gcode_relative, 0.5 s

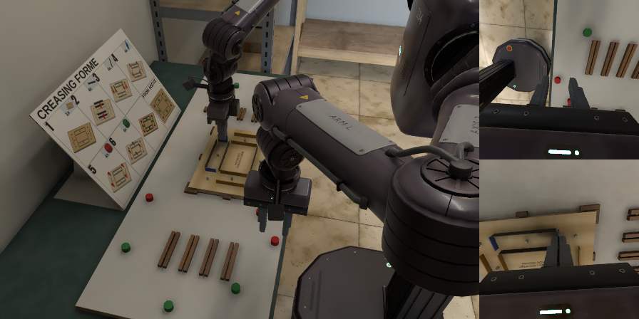R 527 -64 58, 0 0 -100, -1 -100 0, 1. L 334 278 137, 0 0 -100, 100 0 0, 32. Base. Camera 295 738 733, 16 -72 -68, -98 -22 0

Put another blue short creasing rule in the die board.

T1 G91 G1 X-0.4 Y-0.4 Z-0.7 A-0.1 B0.1 C0.5 S0.2
